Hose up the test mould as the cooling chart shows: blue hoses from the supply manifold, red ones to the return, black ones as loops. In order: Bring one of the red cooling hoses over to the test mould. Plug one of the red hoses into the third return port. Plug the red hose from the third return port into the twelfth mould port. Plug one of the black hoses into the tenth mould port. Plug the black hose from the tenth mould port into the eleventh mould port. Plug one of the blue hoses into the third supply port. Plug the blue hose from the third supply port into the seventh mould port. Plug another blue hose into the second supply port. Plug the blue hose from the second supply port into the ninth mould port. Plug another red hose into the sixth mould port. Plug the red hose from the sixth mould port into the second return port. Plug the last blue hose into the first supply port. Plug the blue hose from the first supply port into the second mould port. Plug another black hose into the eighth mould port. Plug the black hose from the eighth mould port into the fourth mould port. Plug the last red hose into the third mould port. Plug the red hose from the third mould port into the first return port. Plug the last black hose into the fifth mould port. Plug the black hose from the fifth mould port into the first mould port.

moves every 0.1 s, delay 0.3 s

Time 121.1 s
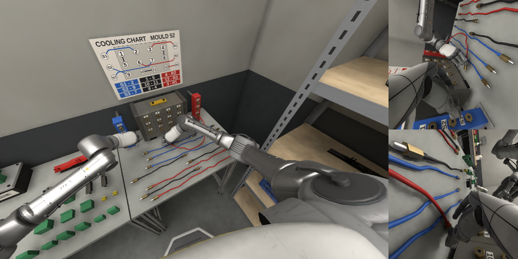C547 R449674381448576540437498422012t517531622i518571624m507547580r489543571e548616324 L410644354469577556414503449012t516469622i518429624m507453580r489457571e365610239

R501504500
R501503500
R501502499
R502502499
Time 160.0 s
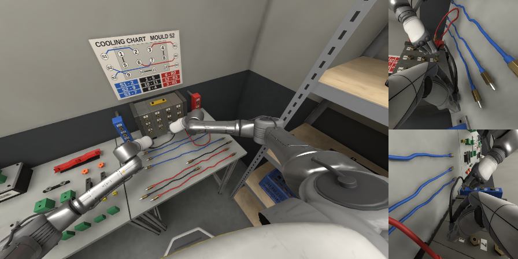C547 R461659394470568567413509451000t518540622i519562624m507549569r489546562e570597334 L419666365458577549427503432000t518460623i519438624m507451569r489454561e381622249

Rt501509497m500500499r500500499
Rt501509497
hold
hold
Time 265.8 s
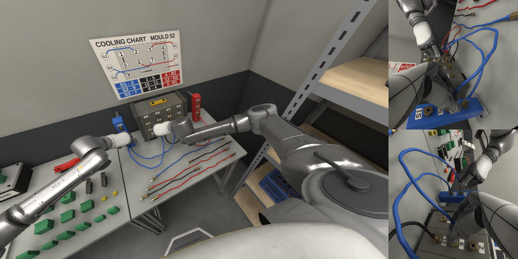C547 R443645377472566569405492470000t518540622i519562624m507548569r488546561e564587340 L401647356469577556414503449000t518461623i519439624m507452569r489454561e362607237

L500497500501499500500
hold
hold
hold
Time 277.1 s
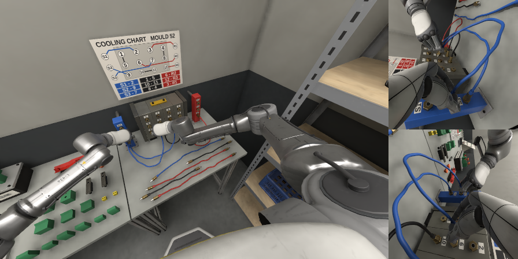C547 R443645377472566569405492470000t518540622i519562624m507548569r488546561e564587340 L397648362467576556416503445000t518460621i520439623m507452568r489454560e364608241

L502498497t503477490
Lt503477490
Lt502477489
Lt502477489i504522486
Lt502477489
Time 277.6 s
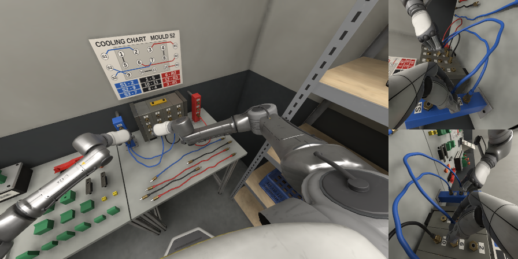C547 R443645376472566569405492470000t518540622i519562624m507548569r488546561e564587340 L397648361467576556416503446000t518459622i520439623m507452568r489454560e364608240

Lt502477489
Lt502477489
Lt502477489
L502498498t502481491i503518489m500500501r500500501
L502498499t500494497i501506496m500501506r500502505
Lt499506500i499494500m500501509r500500507
Lt498509500i498491500m500499508r500502509
Lt499510501i498490501m500500506r500501506
Lt499506501i499495501m500500502r500502504
Lt500502500m500500502
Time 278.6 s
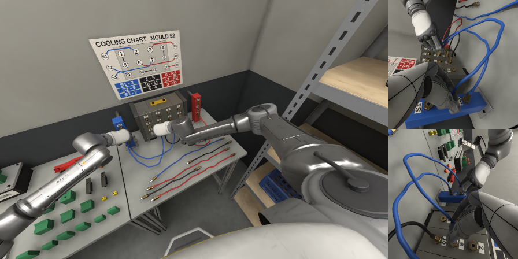C547 R443645376472566569405492470000t518540622i519562624m507548569r488546561e564587340 L397648361467576556416503446000t518461622i520438623m507453573r489455565e364608240

Lt500499500i500501500m500501502
hold
hold
L501495498
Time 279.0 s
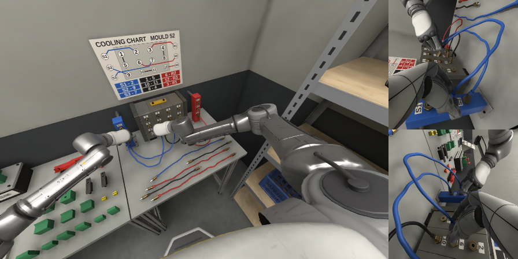C547 R443645377472566569405492470000t518540622i519562624m507548569r488546561e564587340 L397648361467576556416503446012t516469622i518429624m507452580r489457571e363608241

L502490497
L502485495
L501484493500499500500
R499501498499499500500 L497487491500498500500
R496503497499498500500 L494492491500496500500
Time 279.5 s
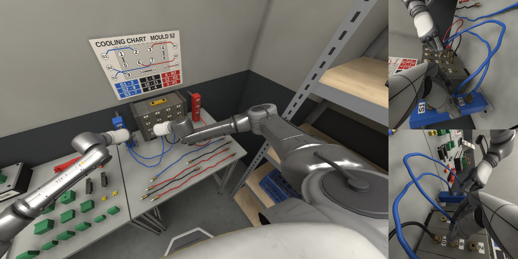C547 R443645377472566569405492470000t518540622i519562624m507548569r488546561e564587340 L398645361467576556416503446011t516469622i518429624m507453581r489457571e363607240

R492505496498496499500 L489498490500495500500
R490507495497495499500 L486502490501494500500
R490507495497495499500t501506498m500500501 L484505489501493500500
R491507496497495500500 L484506489501493500500
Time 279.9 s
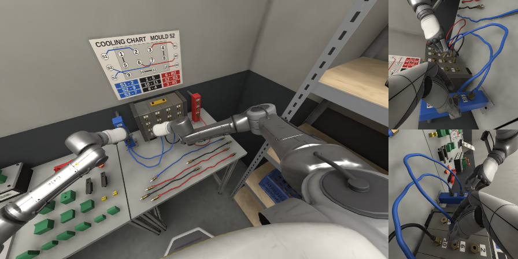C547 R442646376471567568406491468000t518540622i519562624m507548569r488546561e563587340 L396641358464576555418503442011t516469622i518429624m507453581r489457571e361606238

R491508496497495500500 L485507490501493500500
R492510496497496499500 L485508491501492500500
R493510498497496499500 L487511492501492500500
R494510499497496500500 L489514493501492500500
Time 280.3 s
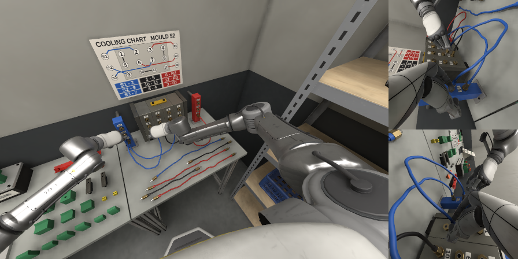C547 R438649374467570563408491462000t518540622i519562624m507548569r488546561e559586341 L389644353460575552424504435011t516469622i518429624m507453581r489457571e361609232

R495511500497496500500 L492516496501493500500
R496512500497496500500 L494518498501493500500
R496510500497497500500 L496518499501493501500
R498509499498497500500 L497515499501494501500
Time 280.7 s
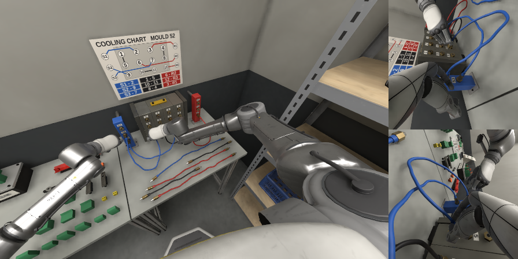C547 R434654373464573558410490457000t518540622i519562624m507548570r488546561e554586342 L383649351455575548432506427011t516469622i518429624m507453581r489457571e364614228

R499506500 L498510498501495501500
R499505500499499500500 L499507498501497500500
hold
hold
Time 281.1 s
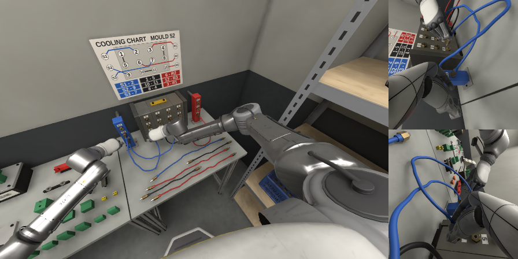C547 R432659374461575554412489453000t518540622i519562624m507548570r488546561e550588341 L381656350451575545438506421011t516469622i518429624m507453581r489457571e370620226

hold
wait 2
R501499500498500498500
R500499501496501497500
R500499503495501497500
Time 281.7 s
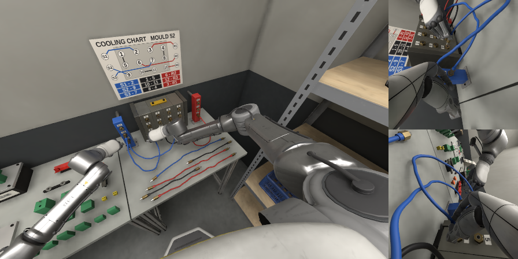C547 R432660374461576553413488453000t518540622i519562624m507548570r488546561e549588341 L381657350450575544440507420011t516469622i518429624m507453581r489457571e372622225

R500499503495501497500
R500498503495501497500
R500498502495501498500
R501498501497501499500
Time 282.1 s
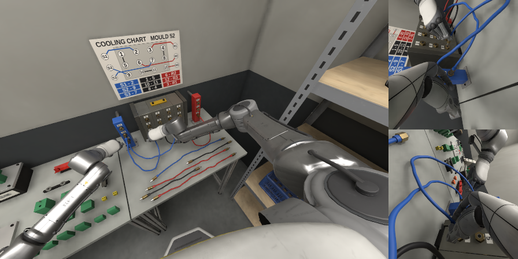C547 R432660375464579550412489454000t518540622i519562624m507548570r488546561e546584343 L381657350450575544440507420011t516469622i518429624m507453581r489457571e372622225

hold
hold
hold
hold
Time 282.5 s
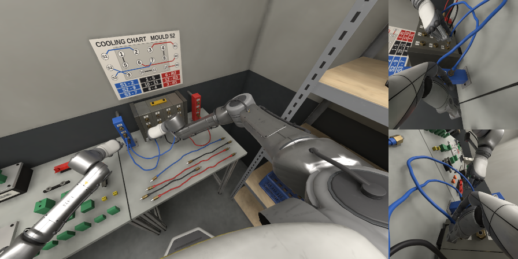C547 R432660376467583545411489456000t518540622i519562624m507548570r488546561e543579344 L381657350450575544440507420011t516469622i518429624m507453581r489457571e372622225

R501499498
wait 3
R501499499
R500499500
hold
R500499500
R501499500
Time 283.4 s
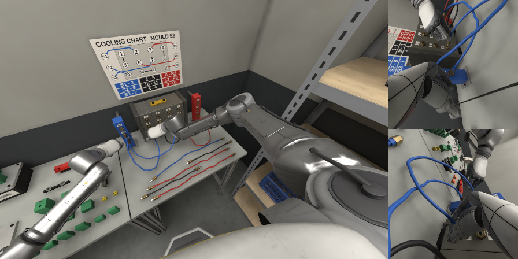C547 R431660376467583545411489456000t518540622i519562624m507548570r488546561e543579344 L381657350450575544440507420011t516469622i518429624m507453581r489457571e372622225

R501499501
R500499501
R500500501
hold
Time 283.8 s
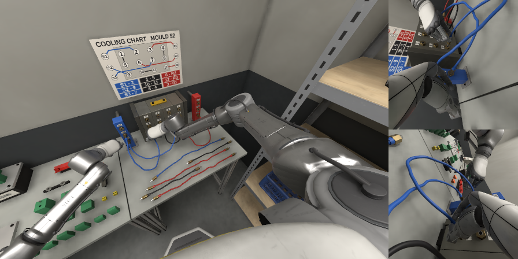C547 R431660376467583545411489456000t518540622i519562624m507548570r488546561e542579344 L381657350450575544440507420011t516469622i518429624m507453581r489457571e372622225

R501499500
R500498500
R500498501
R500499501
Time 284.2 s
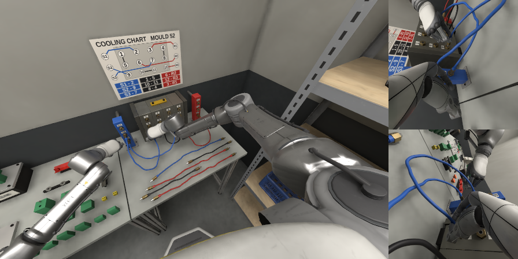C547 R431660377467583545411489456000t518540622i519562624m507548570r488546561e541579344 L381657350450575544440507420011t516469622i518429624m507453581r489457571e372622225

R500499501
R500498501
R500498502
R500499502t501507498i501493497m500500499
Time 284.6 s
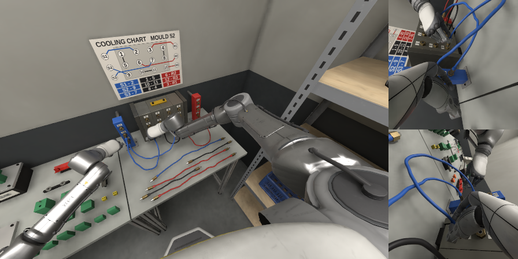C547 R430660377467583545411489456000t518540622i519562624m507548570r488546561e541579344 L381657350450575544440507420011t516469622i518429624m507453581r489457571e372622225

R501499499t501509497i501492496r500500499
Rt501510497i501491496
Rt501510497m500500499
Rt501509497
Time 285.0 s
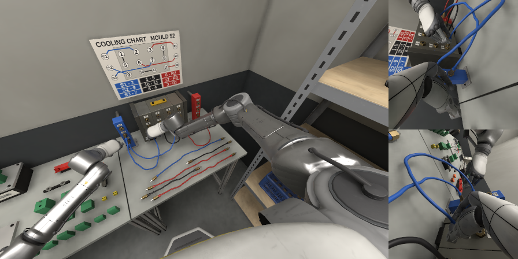C547 R430660378467583545411489456000t518540622i519562624m507548569r488546561e540579344 L381657350450575544440507420011t516469622i518429624m507453581r489457571e371622226

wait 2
Rt501510497
R501500500t501511496i502490495
R500500501t501512496i502489495
R500500502t501513495i502487494
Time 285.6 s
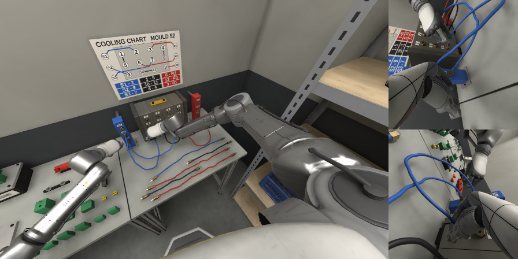C547 R430660378467583545411489456000t518540622i519562624m507548568r488546560e540579344 L381657350450575544440507420011t516469622i518429624m507453581r489457571e372622225

R500499503t502515494i503485493
R499499503t502518493i504483491
R499499503t502520491i504481489
R499499503t503522490i505479488
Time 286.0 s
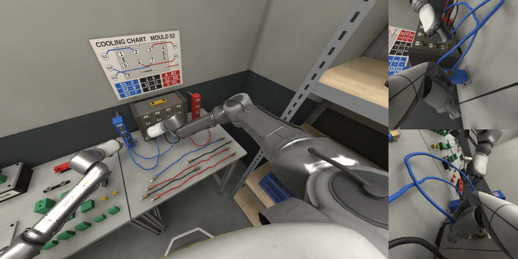C547 R430660378467583545411489456000t518540622i519562624m507548568r488546560e540579344 L381657350450575544440507420011t516469622i518429624m507453581r489457571e371622226

Rt503524488i505477486
R499498504t503524489
Rt503524489
R498498505t503524489
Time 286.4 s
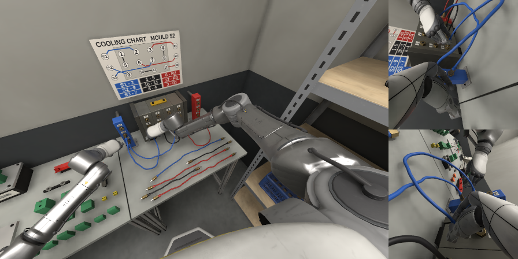C547 R429661379467583545411489456000t518540622i519561624m507548568r488546560e539579344 L381657350450575544440507420011t516469622i518429624m507453581r489457571e371622226

Rt503524488
R498497505t503524489
R498497506t503524489
R498497506t503524489
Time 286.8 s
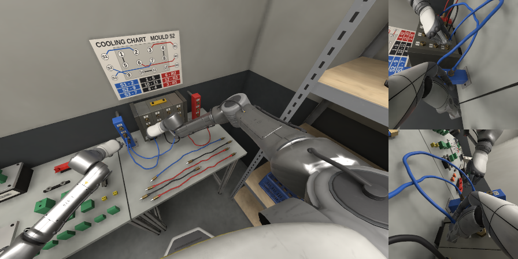C547 R429661380467583545411489456000t518540622i519560623m507548568r488546560e538579344 L380657350450574544440507420011t516469622i518429624m507453581r489457571e371622226

R498498506t503524489i504479487
R497496506t502521490i503484490
R497494507t502521491i503485491
Rt502520491
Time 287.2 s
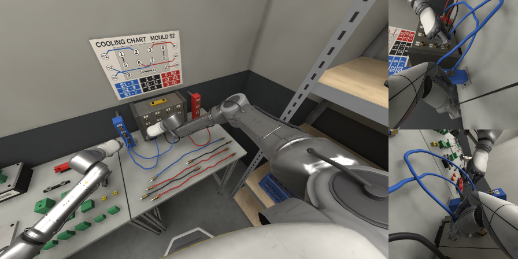C547 R429661380467583545411489456000t519544620i521554620m507548568r488546560e537579344 L381657350450575544440507420011t516469622i518429624m507453581r489457571e371622226

R496495508t502520491
Rt502521490
Rt502521490
Rt502521490
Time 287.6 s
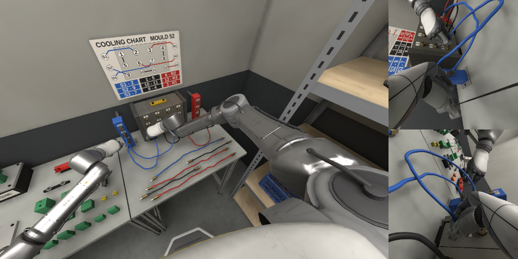C547 R428661381467583545411489456000t519545620i521554620m507548568r488546560e536580344 L380657350450574544440507420011t516469622i518429624m507453581r489457571e371622226

Rt502521490
Rt502521490
Rt502521490
Rt502521491
R497495506t501515494i502490494m500500502r501499502
R498495504t500502499i500501500m500499507r501499506
R499495502t498492501i498511503r501496508
R500494499t498490502i498513504m500499509r500497508
R501494497t498490502i497515505r500499505
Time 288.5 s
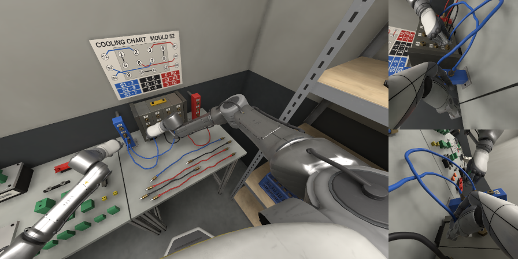C547 R428662381467583545411489456000t519545621i520554620m507548569r489546562e536580344 L380657351450574544440507420011t516469622i518429624m507453581r489457571e371622226

R502495496t499495501i497515505m500500505
Rt500499500i499507501r500501501
R502499497t500501500i500499500
Ri500496499
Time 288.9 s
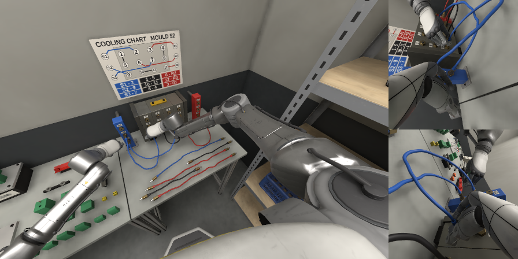C547 R429660380467583546411489456006t517534622i518567624m507546579r489543571e538579343 L381657350450575544440507420011t516469622i518429624m507453581r489457571e372622225

Ri500496499
hold
hold
R502497499i500499500
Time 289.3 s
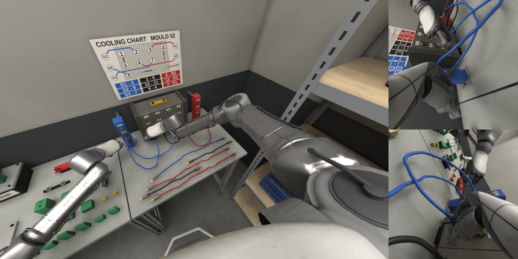C547 R429661379467583545411489456007t517535622i518568624m507547580r489543571e539579344 L381657350450575544440507420011t516469622i518429624m507453581r489457571e372622225

R502496498
R502496498
R502496497
hold
hold
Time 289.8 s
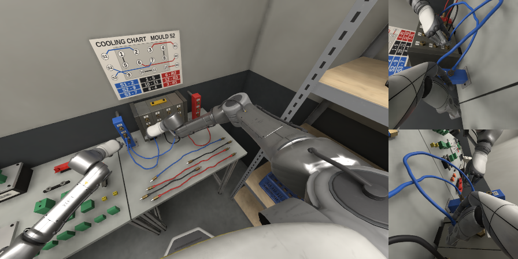C547 R429660379467583545411489456006t517535622i518567624m507547580r489543571e539579344 L381657350450575544440507420011t516469622i518429624m507453581r489457571e372622225

hold
Rt500502500i500498500
Rt501505500i501495500
Rt501505500i501495500
Rt501505500i501494500
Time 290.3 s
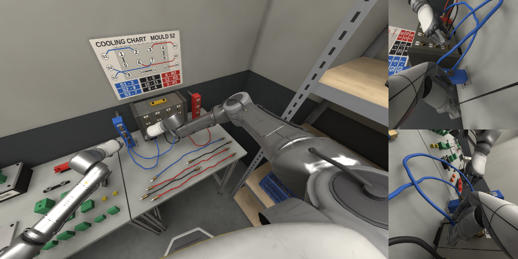C547 R430659378467583545411489456006t517535622i518567624m507547580r489543571e540578344 L381657350450575544440507420011t516469622i518429624m507453581r489457571e372622225

Rt500501499i500498499
Rt501505498i501495497m500500499r500500499
Rt501509496i501491495m500500496r500500497
Rt501511496i502489495
